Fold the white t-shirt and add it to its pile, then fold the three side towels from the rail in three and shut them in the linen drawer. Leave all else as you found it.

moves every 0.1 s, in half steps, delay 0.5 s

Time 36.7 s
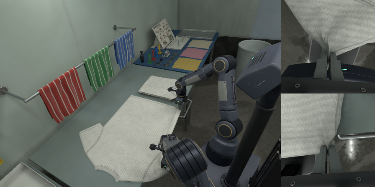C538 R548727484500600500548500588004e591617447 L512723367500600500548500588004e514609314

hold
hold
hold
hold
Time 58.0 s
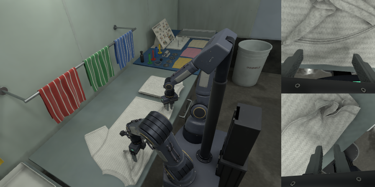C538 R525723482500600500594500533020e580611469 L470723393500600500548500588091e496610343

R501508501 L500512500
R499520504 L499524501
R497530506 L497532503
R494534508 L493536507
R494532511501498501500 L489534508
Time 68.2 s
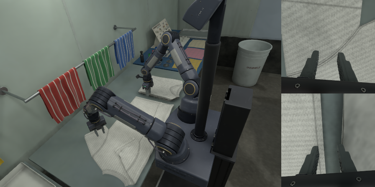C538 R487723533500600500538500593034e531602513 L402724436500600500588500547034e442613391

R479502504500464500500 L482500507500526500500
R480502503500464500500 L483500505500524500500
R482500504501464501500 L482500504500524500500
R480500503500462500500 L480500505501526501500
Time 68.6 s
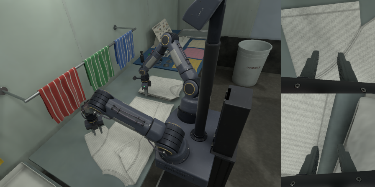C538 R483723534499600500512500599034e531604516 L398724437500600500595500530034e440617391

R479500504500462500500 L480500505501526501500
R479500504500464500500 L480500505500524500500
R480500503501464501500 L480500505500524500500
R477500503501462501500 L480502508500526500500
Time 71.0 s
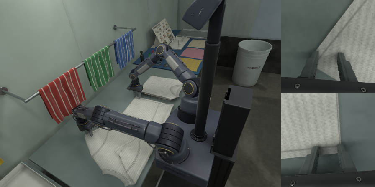C538 R463735539500600500412500548034e522626525 L378734445500600500587500452034e433643397

R506510497 L499510490
R503508497 L500508494
L501506499
L501506499
hold
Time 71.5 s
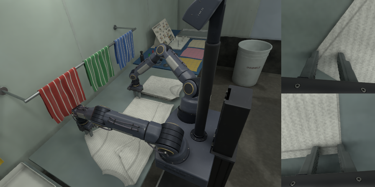C538 R463735539500600500413500549034e522626525 L378735444500600500588500452034e433644397

L503506497
hold
hold
hold
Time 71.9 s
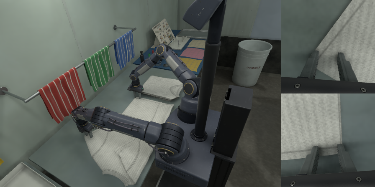C538 R463736539500600500413500549034e522627525 L378736443500600501588501452034e432645396

hold
hold
R501504499
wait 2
R503504497500498500497 L503504497499500499497
hold
R503504497500500500500 L501506499
R501504499500500500497
hold
R501504499500500500497 L503506497500500500497
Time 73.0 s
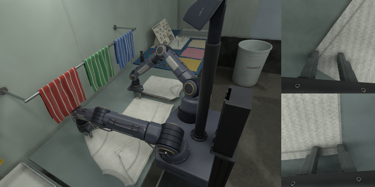C538 R463736539500600500413500549034e522627525 L378736443500600501588501452034e432645396

hold
R501504499500500500497 L504506496500500500497
hold
R500504497500500500497 L504506499499500499497
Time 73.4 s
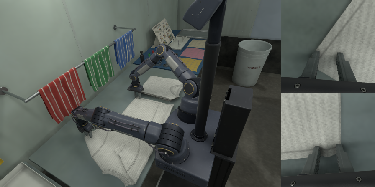C538 R463736539500600500412500548028e522627525 L378736443500600500588500452031e432645397

hold
R503504497500500503497 L504506499500500500497
hold
R503504497500500500497 L503504497500500500497
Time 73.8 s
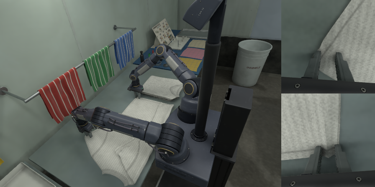C538 R463736539500600500412500548023e522627525 L378736443500600501588501452026e432645396

L503506497
R500506497500500500497 L503506497500500500497
hold
R501504499500500500497 L503506497499500499497
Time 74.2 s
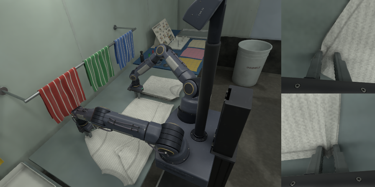C538 R463736539500600500412499548017e522627525 L378736443500600501588501452021e432645396

hold
R501504499500500500497 L504506499500502500497
hold
L504506499500500500497
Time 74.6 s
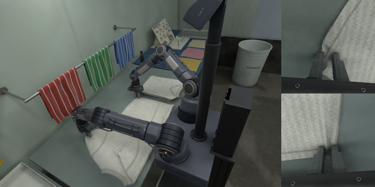C538 R463736539500600500412500548012e522627525 L378736443500600501588501452016e432645396

hold
L503506497499500499497
hold
R500506497
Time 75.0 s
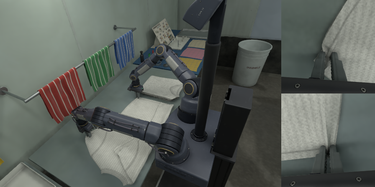C538 R463736539500600500412500548006e522627525 L378736443500600501587501452010e432645396

hold
R501504499
L504506499500500500507
hold
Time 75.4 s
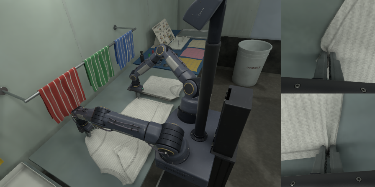C538 R463736539500600500412500548006e522627525 L378736443500600500588500452004e432645396

hold
hold
L503506497500500500507
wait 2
R500504497500500500490 L504506499499500499490
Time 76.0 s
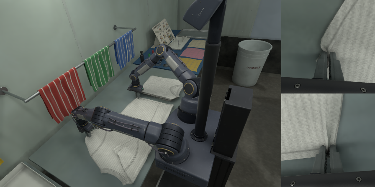C538 R463736539500600500412500548006e522627525 L378736443500600500588500452004e432645396

hold
hold
hold
hold
hold
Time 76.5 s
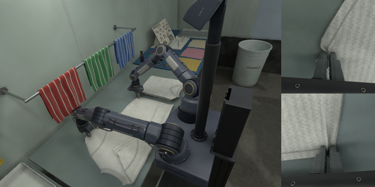C538 R463736539500600500412500548006e522627525 L378736443499600500588501452005e432645396

hold
R503502497 L503502497
R503500497499500501500 L503498497
R503498497 L506492497
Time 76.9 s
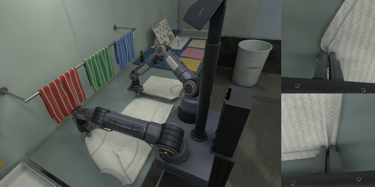C538 R463736539500600501412500548005e522627525 L378736443500600500588500452004e432645397

R504494496 L507484496
R504488496 L507472493
R504482496 L507464493
R506480497 L511454492
R507480496 L514448492
R509478494 L520440489501500501500
R509476494500500503500 L526436486
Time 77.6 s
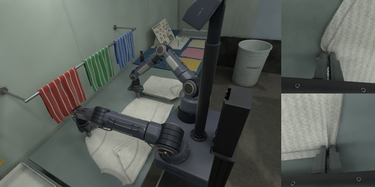C538 R463736539500600500412500548005e522626525 L378735443500600500588500452004e432643396

R510478493501500504500 L530434482501500501500
R513478493503500506500 L536434479501500501500
R514478492503498506500 L540438478503500503500
R517480492504498507500 L544444476504500504500
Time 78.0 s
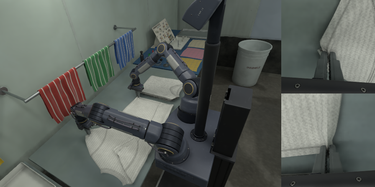C538 R464732539500600500412500548005e524624525 L380726442500600500588500452004e433635393

R516484490506500509500 L547450474503500506500
R517484489506502509500 L550454471503500506500
R519486487506500509500 L551460469
R521488487504500510500 L554466469503500503500
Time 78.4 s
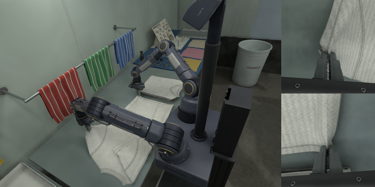C538 R466728538497600501413497548005e527619524 L386713439498600501588502452004e436621387

R520490489504500510500 L555472468503500506500
R520490489506500509500 L557476467503500506500
R521492487506500509500 L558480465503500506500
R523494486506500509500 L560484464504500504500
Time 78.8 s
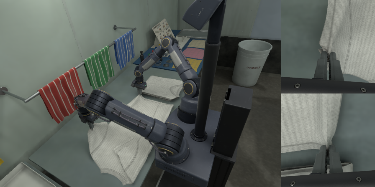C538 R469724536491600504413491548004e532613522 L395702434494600503587507452004e443606379

R524498488506500511500 L564490465503500506500
R523500486506500511500 L564496465503500506500
R521500487506500509500 L561504468503500506500
R520500486506500509500 L557510467504500504500
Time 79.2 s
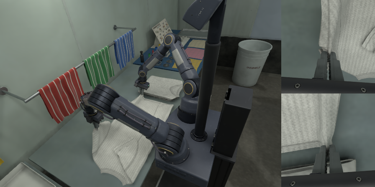C538 R473722534485599508414483548004e536608520 L406696427491599505587511452004e452596371

R521504487506500509500 L557516467504500504500
R523508486504500510500 L561520465503500506500
R521512485504500510500e447480454 L561524468501500504500
R520508486506500509500e416476428 L557526469501500504500
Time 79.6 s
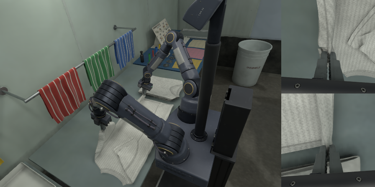C538 R478722531478597511415475547004e538603517 L419694420486599507587515452004e461588364

R520512483504500507500e391488411 L550530468503500506500
R518508493506500509500e382504406 L548536469503500506500
R517508495506500509500e400516421 L544538474503500506500
R513506496506500509500e434522453 L540538478503500506500
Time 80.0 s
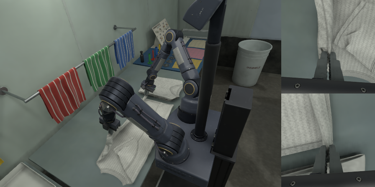C538 R482723529472595515417468546004e536599513 L431698414483598510586520453004e468583361

R514510497507500507500e458524477 L534538481e493504544
R513512496506500506500e469522488 L531536483501500504500e476514529
R510510496504500507500e475522494 L524536485e456526507
R510510496503500506500 L521536487503500503500e442536492
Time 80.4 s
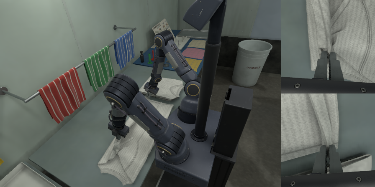C538 R486726526466593517419462545004e516596497 L442704408479597511585524453004e471581362

R510514496503500506500 L521544487503500503500e425552492
R510518496503500506500 L524554490504500504500e412568496
R510518496503500506500 L523556492
R507514496 L518548493503500503500
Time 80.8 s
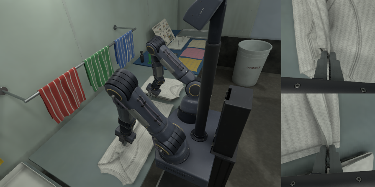C538 R488728525461590521421456543004e506600489 L449712404476596513584527453004e469582370

R506510497503500503500 L514536494
R503508497 L510524496501500501500
L504510499
hold
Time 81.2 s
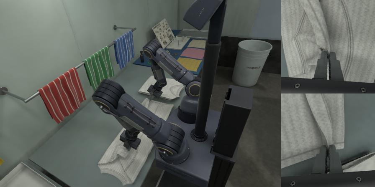C538 R490731525457588522423452542004e501605489 L453722401474596514584529454004e455592369

hold
R501500499 L501500499
hold
hold
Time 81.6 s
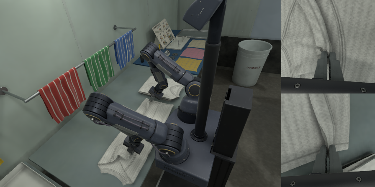C538 R491733524456586524424450542004e498609490 L456730400473595515583531454004e444604369

hold
hold
R501500501
hold
hold
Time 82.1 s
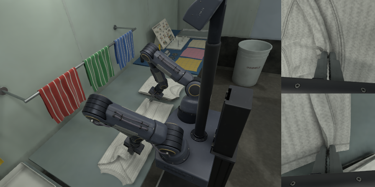C538 R491733524456587524424450541004e498610490 L456730400473595515583531454004e443605369

hold
R501500499500500500516 L501498499500500500517
hold
hold
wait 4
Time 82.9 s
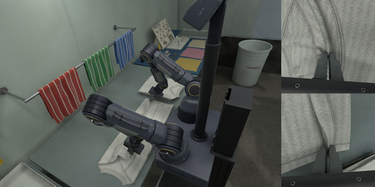C538 R491734524456587524424450542004e498610490 L456730400473595515583531454004e443605369

hold
hold
hold
hold
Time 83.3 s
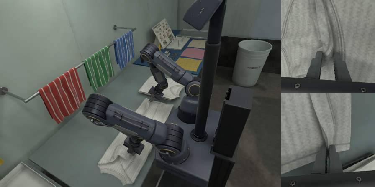C538 R491734524456587524424450542004e498610490 L456730400473595515583531454021e443605369

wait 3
R503500500497500497500 L503500500
R503500500496500493500 L504500499497500497500
R504500499493502487500 L507500499496500493500
R504500496490502482500 L507500496494500491500
R506500494486500477500 L511500494492500489500
R506498497485500476500e566466547 L510500496492500486500
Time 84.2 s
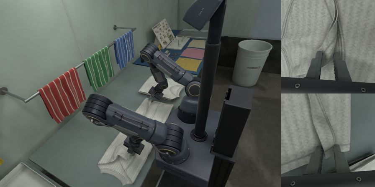C538 R491733524456586524424450541020e498610490 L456730400473595515583531454021e443605369

R506496497486500477500e563474547 L509500497493500487500
R504496501492500483500e542486532 L509500494494500491500
R501498501494500489500e497500497 L509500494496500493500
R504498499494500489500e457508459 L510500496496500493500
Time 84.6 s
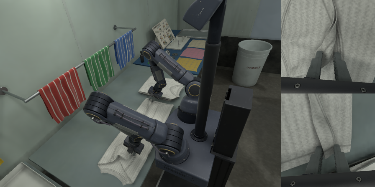C538 R491734524463591520421459544020e501606490 L457731400477597513585526453021e445603371

R509500492492500483500e424520426 L513500493494500489500
R514500492489500477500e417532419 L517502489492500486500
R518500490488500476500e434534436 L520502486492500486500
R521500490489500480500e455528457 L523502486492500486500
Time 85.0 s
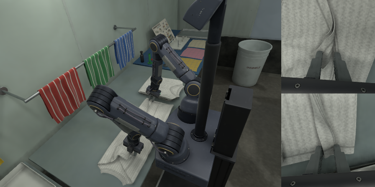C538 R492733524478597511415475547020e513601499 L459731399485599508586516452021e448599375

R527502488493500487500 L526502486494500489500
R528500486496500493500 L528502486496500493500
R530500482 L530502482496500493500
R528498483 L530500482496500493500
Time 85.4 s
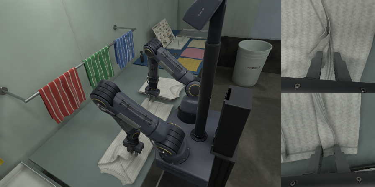C538 R493733523487599507413485548020e501604487 L461731398492600504587509452021e452597381

R528498483 L530498485497500494500
R527494485 L530496488497500494500
R524486485 L523488489497500494500e541484547
R523478489 L518480493497500494500e587474597
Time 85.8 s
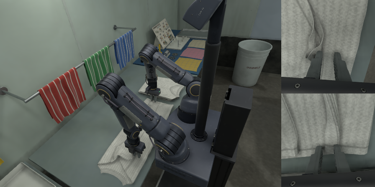C538 R498734521500600500412500548020e495607481 L466731395501600499588499452021e455596388

R521468490 L513468502499500496500e628474621
R517460492 L506456506497500497500e642478607
R514456492 L503450503496500496500e629482572
R511456492 L500454503
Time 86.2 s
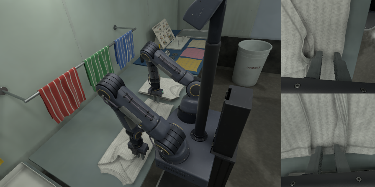C538 R503733518500600499412500548020e498605483 L471731392506600497587494452021e455596389

R507464493 L499466501497500497500
R504474496 L499476501
R503486497 L500486500499500499500
hold
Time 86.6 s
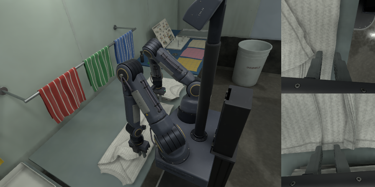C538 R507727516500600500412500548020e502599480 L474725392509599495587490452021e478590409

hold
R501500499
hold
R499498496 B499498500
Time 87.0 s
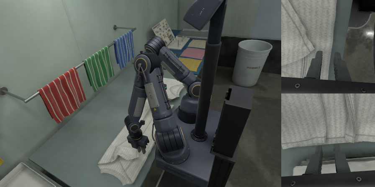C538 R509720515500600500412500548020e505594474 L474717393511599493587487452021e494588414

R496498493 B499497500
R494500491 B498495500
R490500490 B498494500
R486498489 B497492500
R485498487 B496491500
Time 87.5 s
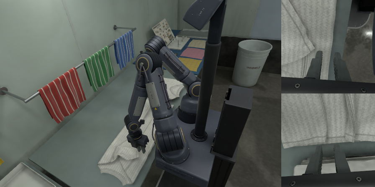C538 R509719515500600499412500548020e505594474 L474717393512599493587487452021e495587414

R485498484 B495489500
R483498483 B495488500
R480500480 B495487500
R478500480 B495486500
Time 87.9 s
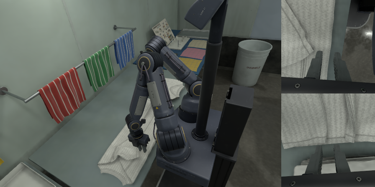C538 R509719514500600499412500548020e506594473 L476717394512599493587487452021e496587415

R476498479 B494485501
R476498479 B494485501
R475498477 B494484500
R475500477 B494484500
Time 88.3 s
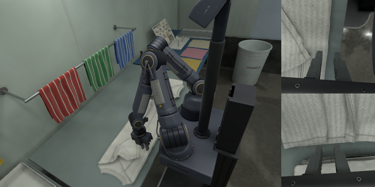C538 R509719514500600499413500548020e508594472 L479717397512599493587487452021e500587418

R472500477 B493484500
R475500477 B493484500
R476498476 B494484500
R476498479 B494485500
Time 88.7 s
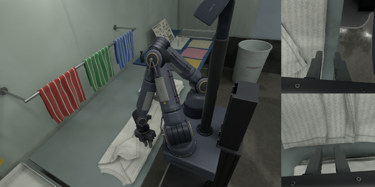C538 R509719514500600500412500548020e511595471 L484717401512599493587487452021e505587422

R475498480 B494485500
R478498480 B494486500
R482500481 B495487501
R483500483 B495488500
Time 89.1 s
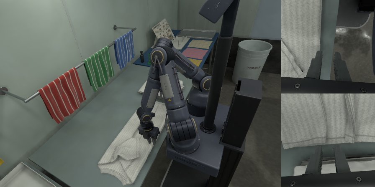C538 R509719514500600500412500548020e515596470 L490717406512599493587487452021e511587427

R483498483 B496489500
R485498484 B496490500
R489498489 B497492500
R490498490 B497493500
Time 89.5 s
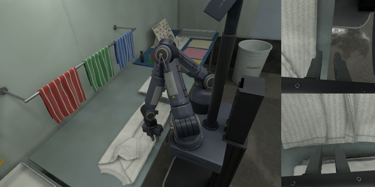C538 R509719514500600500412500548020e519598469 L495717410512599493587487452021e516587431

R493498493 B498495500
R494500494 B499496500
hold
hold
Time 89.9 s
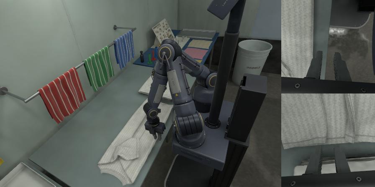C538 R509719514500600499412500548020e522599468 L499717413512599493587487452021e520587434

R501498499
hold
hold
hold
